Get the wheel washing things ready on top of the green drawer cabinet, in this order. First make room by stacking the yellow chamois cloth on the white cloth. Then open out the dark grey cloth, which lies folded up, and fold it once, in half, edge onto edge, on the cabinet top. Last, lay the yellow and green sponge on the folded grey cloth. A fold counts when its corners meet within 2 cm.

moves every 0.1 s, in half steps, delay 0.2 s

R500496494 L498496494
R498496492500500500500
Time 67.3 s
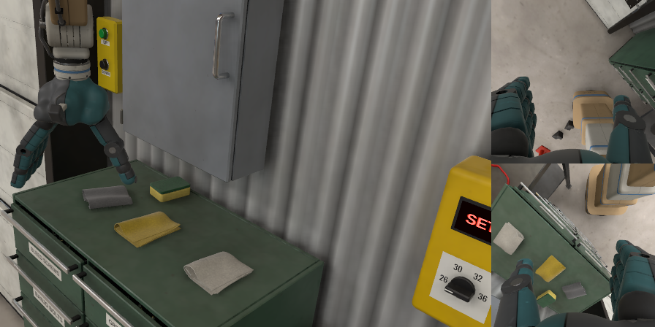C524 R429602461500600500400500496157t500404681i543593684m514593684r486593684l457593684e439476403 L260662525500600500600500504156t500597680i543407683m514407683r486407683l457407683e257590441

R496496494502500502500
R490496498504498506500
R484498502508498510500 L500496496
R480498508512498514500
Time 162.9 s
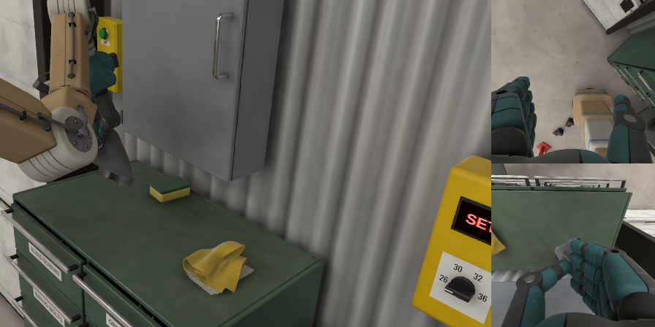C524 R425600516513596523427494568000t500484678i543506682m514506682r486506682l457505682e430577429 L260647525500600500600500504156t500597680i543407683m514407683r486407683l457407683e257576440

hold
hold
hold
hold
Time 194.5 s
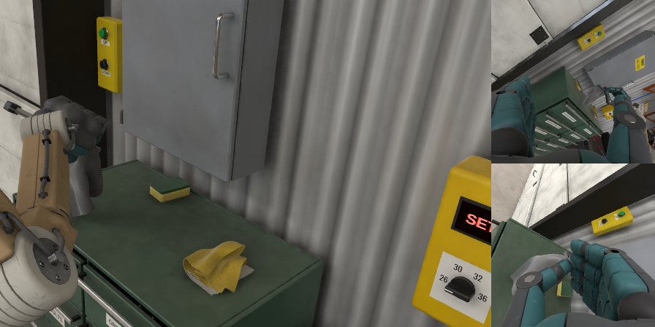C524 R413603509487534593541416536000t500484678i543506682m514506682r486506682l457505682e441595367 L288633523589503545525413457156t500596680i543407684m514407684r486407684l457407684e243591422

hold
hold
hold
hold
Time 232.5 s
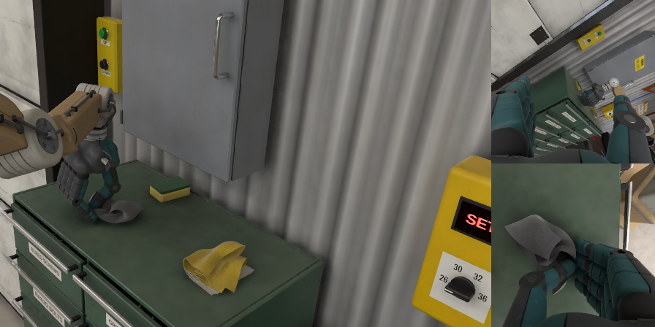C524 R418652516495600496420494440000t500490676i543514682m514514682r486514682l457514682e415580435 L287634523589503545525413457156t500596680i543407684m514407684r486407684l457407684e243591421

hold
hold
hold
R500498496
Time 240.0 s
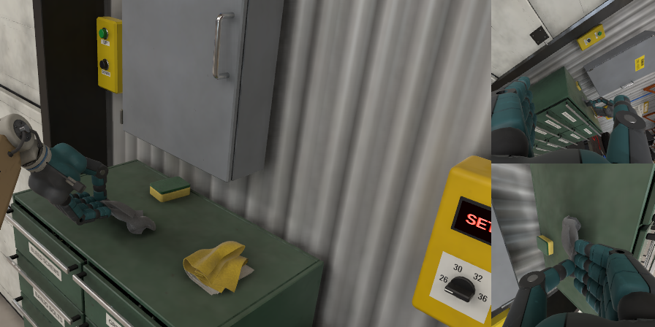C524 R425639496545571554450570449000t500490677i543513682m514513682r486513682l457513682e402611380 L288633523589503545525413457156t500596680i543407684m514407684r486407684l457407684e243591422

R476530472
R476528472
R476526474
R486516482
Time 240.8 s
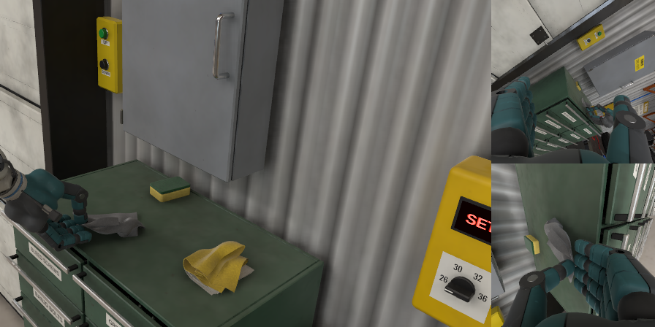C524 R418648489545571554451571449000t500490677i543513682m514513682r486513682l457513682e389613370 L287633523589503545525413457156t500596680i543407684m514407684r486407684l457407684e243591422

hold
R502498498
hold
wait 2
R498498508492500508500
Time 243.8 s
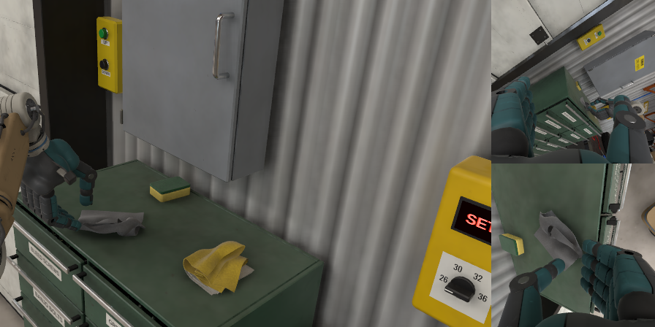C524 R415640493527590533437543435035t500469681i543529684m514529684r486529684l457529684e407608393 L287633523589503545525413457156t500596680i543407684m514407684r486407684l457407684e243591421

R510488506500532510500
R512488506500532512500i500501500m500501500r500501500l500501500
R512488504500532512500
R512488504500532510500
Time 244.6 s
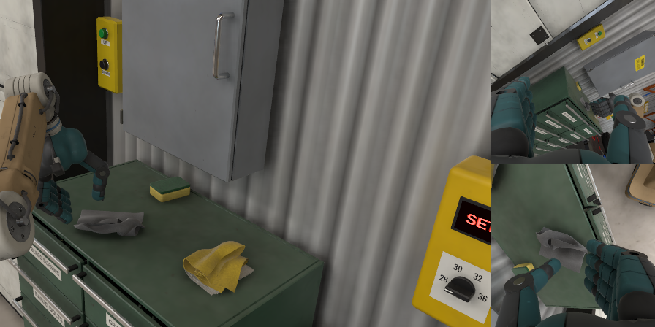C524 R419636495525595520409530471049t500461681i543536684m514536684r486536684l457536684e414602404 L288634523589503545525413457156t500596680i543407684m514407684r486407684l457407684e243591421

R510488504500532510500
R510488504500530512500
R512488504500530512500
R512488506502532510500
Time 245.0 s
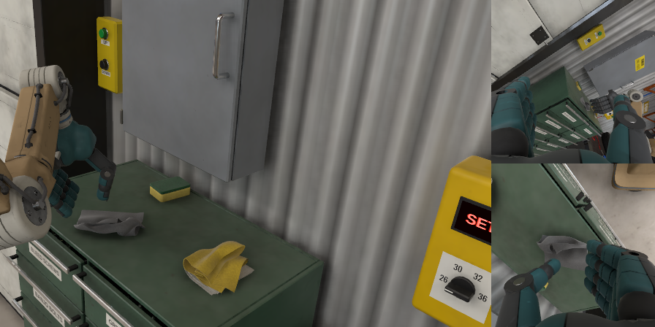C524 R421634497521597514403522495049t500461681i543536684m514536684r486536684l457536684e418598409 L288634523589503545525413457156t500596680i543407684m514407684r486407684l457407684e243591421

R510488504502532510500
R510488504500532512500
R510488504500532512500
R512488504500530510500
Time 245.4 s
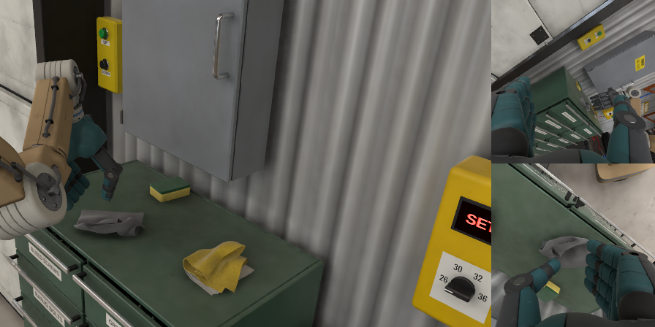C524 R424632498516598511403514519049t500461681i543536684m514536684r486536684l457536684e423594412 L288634523589503545525413457156t500596680i543407684m514407684r486407684l457407684e243591421

R512488504500530510500
R512486504502532512500
R512488502502532512500
R508490500500524508500
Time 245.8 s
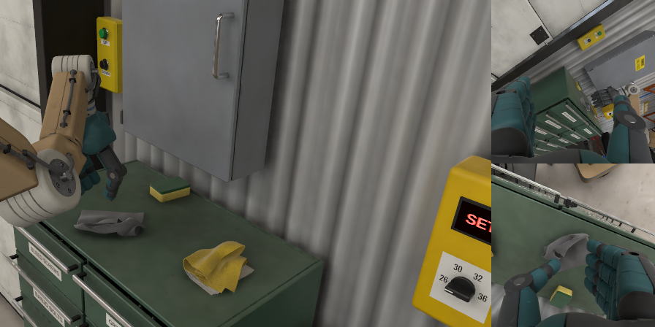C524 R426631500510599507409506542049t500461681i543536684m514536684r486536684l457536684e428590416 L288634523589503545525413457156t500596680i543407684m514407684r486407684l457407684e243591421

R502492500
hold
hold
hold
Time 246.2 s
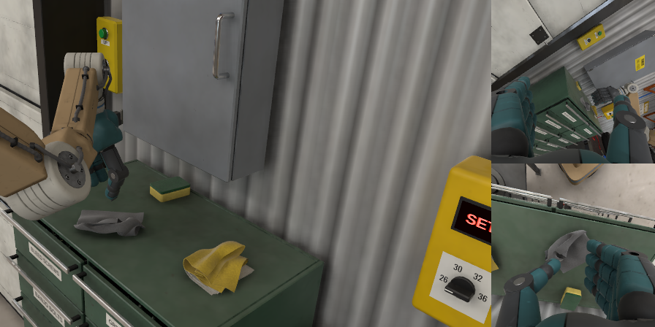C524 R428630501506600506416502554049t500461681i543536684m514536684r486536684l457536684e431587417 L288634523589503545525413457156t500596680i543407684m514407684r486407684l457407684e243591421

hold
hold
R496496496
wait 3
R500500500498514500500t500501500i500499500m500499500r500499500l500499500
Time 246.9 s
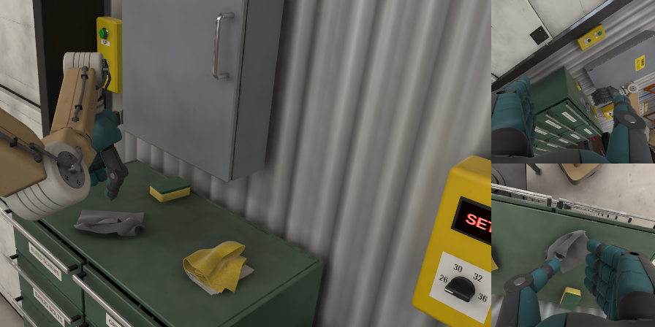C524 R427630500506600506416502554049t500461681i543536684m514536684r486536684l457536684e431587417 L288634523589503545525413457156t500596680i543407684m514407684r486407684l457407684e243591421

R502504502494528500500t500502500i500498500m500498500r500498500l500498500
R504506504492532500500t500504499
R506508504492532498500t500503500i500498500m500498500r500498500l500498500
R504506504494532498500t500504499
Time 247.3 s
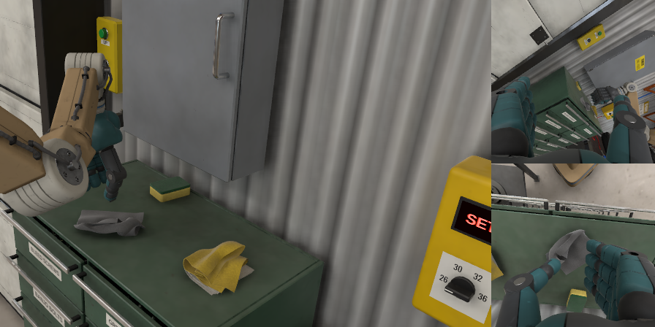C524 R428631501506600502424504564048t500462681i543535684m514535684r486535684l457535684e430587418 L288634523589503546525413457156t500596680i543407684m514407684r486407684l457407684e243591421

R504506502494532498500t500509498i500496499m500496499r500496499l500496499
R504504502494532498500t500502500i500499500m500499500r500499500l500499500
R504506502494532500500t500506498i500497499m500497499r500497499l500497499
R504506504494530500500t500499500i500499500m500499500r500499500l500499500
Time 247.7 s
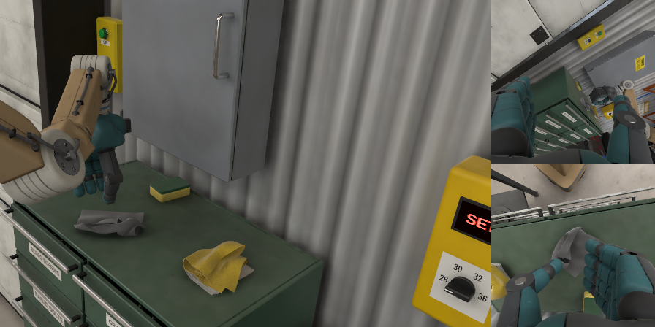C524 R429633502507600495442508581040t500467680i543533683m514533683r486533683l457533683e427585423 L288634524589503545525413457156t500596680i543407684m514407684r486407684l457407684e243591421

R506506502492530498500t500502500
R506506504494532498500t500509498i500497499m500497499r500497499l500497499
R506506502494532498500t500501501i500496500m500496500r500496500l500496500
R506506502494530498500t500502500i500499500m500499500r500499500l500499500
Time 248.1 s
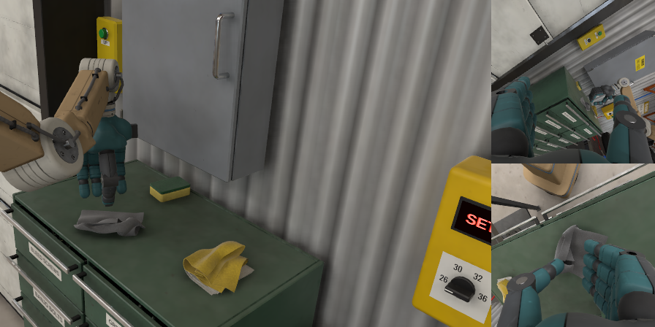C524 R431635504506599487462514592037t500468679i543531683m514531683r486531683l457531683e425582428 L288634524589503546525413457156t500596680i543407684m514407684r486407684l457407684e243591421

R504506502494530500500t500498502i500500501m500500501r500500501l500500501
R504508502494532500500t500499501
R504510502494530498500t500506499i500498500m500498500r500498500l500498500
R502516500496518498500t500500501i500498500m500498500r500498500l500498500
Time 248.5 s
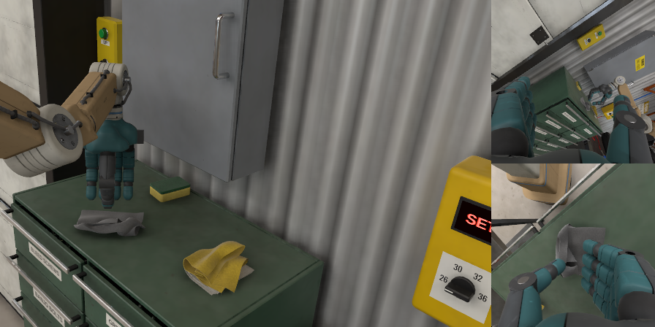C524 R432638505502598481485519597033t500471680i543529683m514529683r486529683l457529683e423578433 L288634524589503545525413457156t500596680i543407684m514407684r486407684l457407684e243591421

R500520498t500504499
R498524494t500509497i500495499m500495499r500495499l500495499
R498526496t500498500i500498500m500498500r500498500l500498500
R498528496502500500500
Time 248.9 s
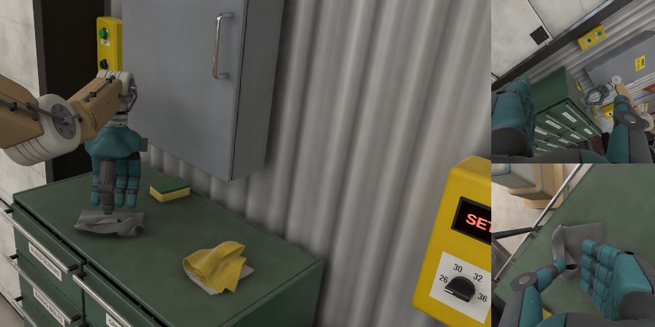C524 R433643506500597478497522597030t500473680i543528683m514528683r486528683l457528683e421575437 L288634524589503545525413457156t500596680i543407684m514407684r486407684l457407684e243591421

R498524496
R498512496
R498502496t500498501
hold
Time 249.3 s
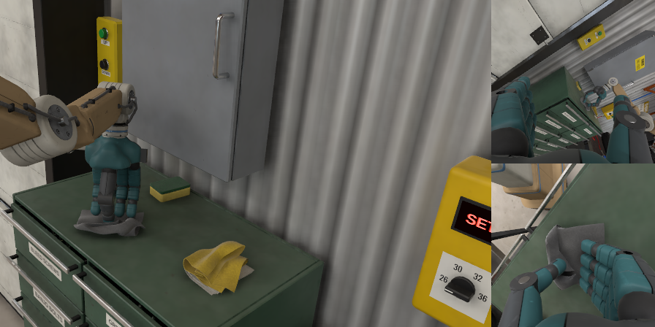C524 R433649505500598478497522598028t500472680i543526683m514526683r486526683l457526683e420575437 L288634524589503545525413457156t500596680i543407684m514407684r486407684l457407684e243591421

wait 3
R498494494
hold
R498494494
hold
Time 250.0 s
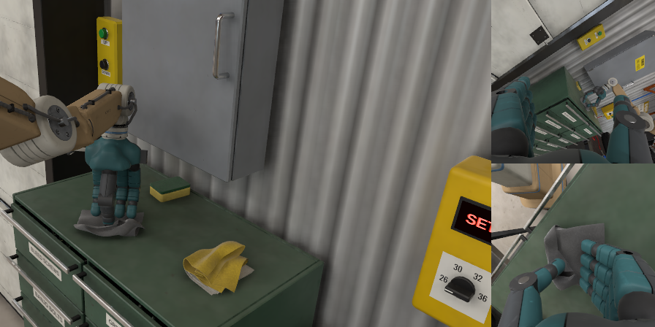C524 R433650506500598478497522598030t500470680i543526683m514526683r486526683l457526683e420576437 L288634524589503545525413457156t500596680i543407684m514407684r486407684l457407684e243591421

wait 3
R496498494
hold
R498498494
R498498496
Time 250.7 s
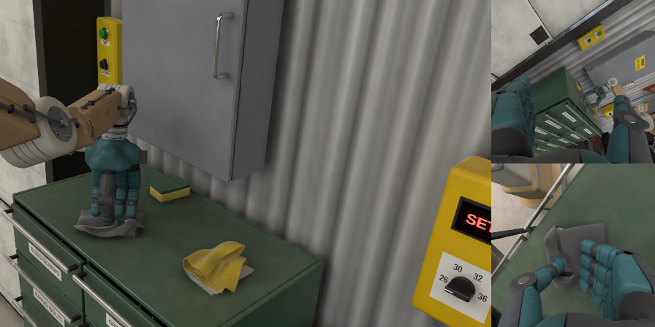C524 R433650505500598478497522598030t500470680i543526683m514526683r486526683l457526683e420576437 L288634524589503545525413457156t500596680i543407684m514407684r486407684l457407684e243591421

hold
hold
hold
R498498494500492500500
R500498492500478498500r500501500
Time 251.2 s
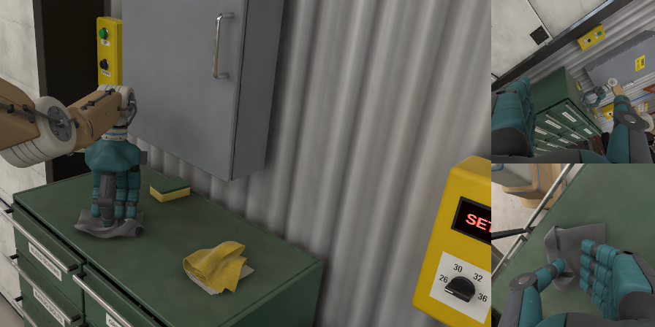C524 R433650505500598478497522598030t500470680i543526683m514526683r486526683l457526683e420576437 L288634523589503545525413457156t500596680i543407684m514407684r486407684l457407684e243591421

R502498488500468498500r500501501
R502498486500464500500
R502498484500466500500m500501501
R502498484500466500500
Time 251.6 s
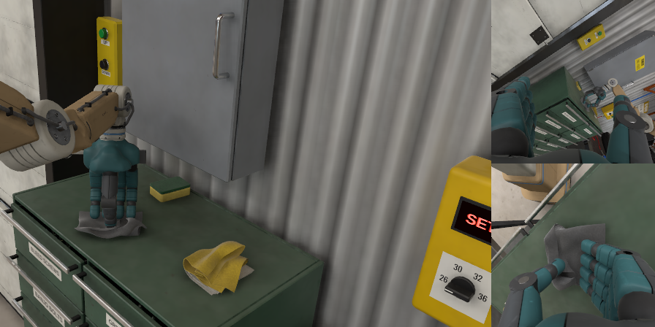C524 R434650505504598479483521596030t500470680i543526683m514526683r486526683l457526683e419577436 L288634523589503545525413457156t500596680i543407684m514407684r486407684l457407684e243591421

R504498484498466500500r500501501
R504498482498466500500
R504498482500464500500
R504498482500464500500
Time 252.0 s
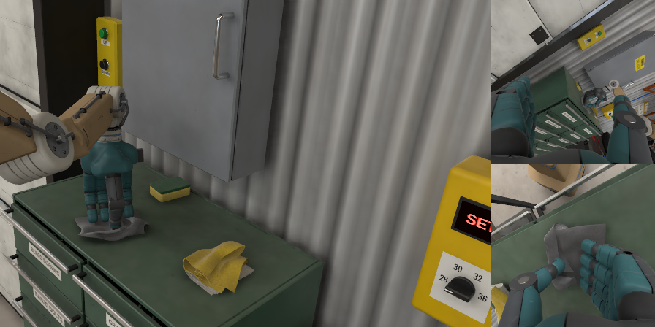C524 R435650503509598481459521589030t500470680i543526683m514526683r486526683l457526683e420581432 L288634523589503545525413457156t500596680i543407684m514407684r486407684l457407684e243591421

R504498482498466498500
R504498482498466498500
R502498482498466500500
R504498480500466500500
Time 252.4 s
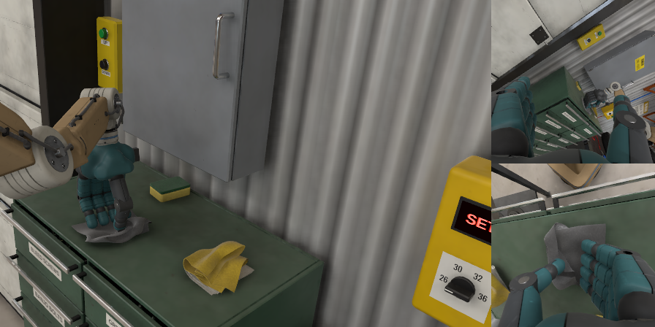C524 R436650500514598484437521575030t500470680i543526684m514526684r486526684l457526684e421585427 L288634523589503545525413457156t500596680i543407684m514407684r486407684l457407684e243591421

R504498480500466500500
R504498480500466500500
R504498482498466498500
R504498482498466498500r500501500
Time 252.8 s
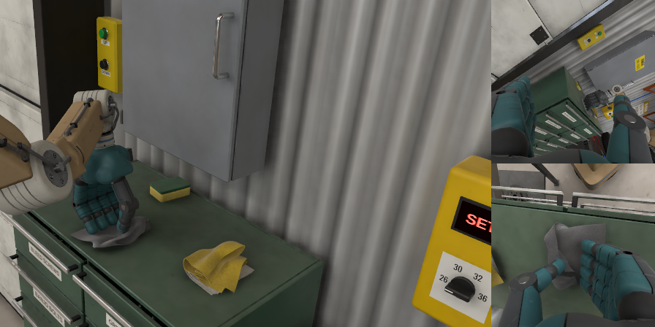C524 R437650496518598489418521553030t500470680i543526684m514526684r486526684l457526684e423590419 L288634523589503545525413457156t500596680i543407684m514407684r486407684l457407684e243591421

R502498480500466500500m500501500
R502498480500466500500
R502498480500466500500
R502498480500466500500
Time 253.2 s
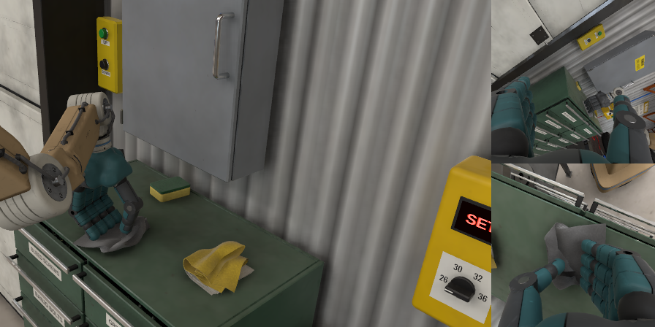C524 R438650494520598493408521533030t500470680i543526684m514526684r486526684l457526684e424592415 L288634523589503545525413457156t500596680i543407684m514407684r486407684l457407684e243591421

R502498480500466500500
R502498480500466500500
R502500478500466498500
R500498478500466498500
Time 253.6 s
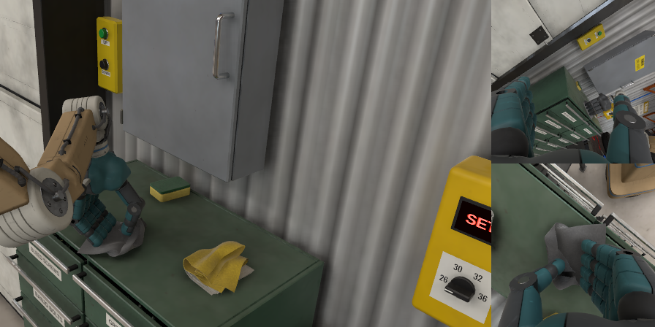C524 R439650490521598499403521508030t500470680i543526683m514526683r486526683l457526683e427595408 L288634523589503545525413457156t500596680i543407684m514407684r486407684l457407684e243591421

R500500478498466500500
R502500478500466500500
R502500476500466500500
R500500476500466500500
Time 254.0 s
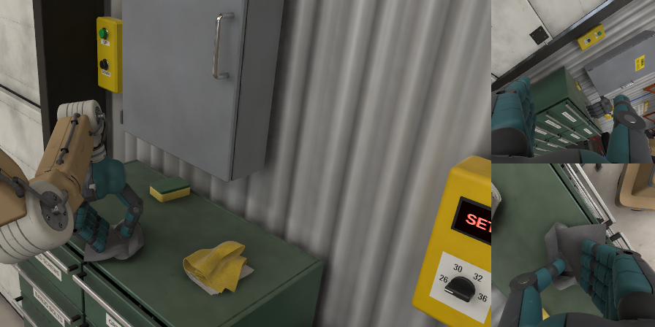C524 R439650486521598504404522482030t500470680i543526683m514526683r486526683l457526683e429596401 L288633523589503545525413457156t500596680i543407684m514407684r486407684l457407684e243591422

R500500476500468500500r500501501
R500500476500468500500i500501500m500502501
R500502474500466500500
R498502474500466500500
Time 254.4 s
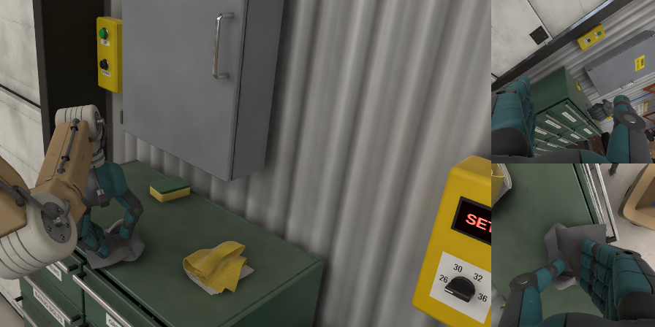C524 R439650481519598510413522456030t500470680i543526683m514526683r486526683l457526683e434597391 L288633523589503545525413457156t500596680i543407684m514407684r486407684l457407684e243591422

R500502474500466498500i500501501r500502501
R500502472500466500500
R500502476500474500500
R500502486500488500500i500502501m500503501l500501500
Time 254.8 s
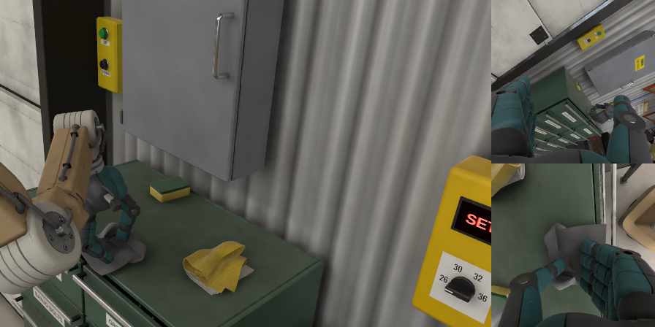C524 R439650477517598514426522437030t500470680i543526683m514526683r486526683l457526683e437596385 L288633523589503545525413457156t500596680i543407684m514407684r486407684l457407684e243591422

hold
hold
R500500498496502504500r500503501
R502496500488502510500
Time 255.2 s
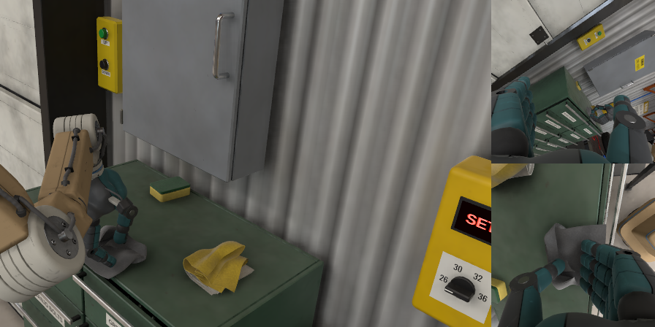C524 R439650475515598516434522428030t500470680i543526683m514526683r486526683l457526683e439595382 L288633523589503545525413457156t500596680i543407684m514407684r486407684l457407684e243591422

R502494504482502516500m500503501
R502494504480500518500i500500499
R502496502482500518500i500499500m500499500r500499500
R502496500482500518500
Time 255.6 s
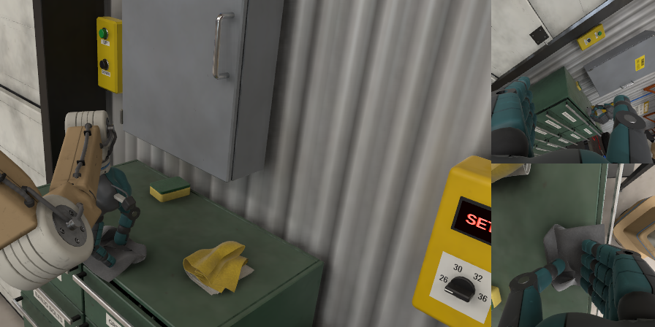C524 R439650475508599508432511427031t500470680i543527684m514527684r486527684l457527684e441593387 L288633523589503545525413457156t500596680i543407684m514407684r486407684l457407684e243591422

R500496498486500512500
hold
hold
R498498496
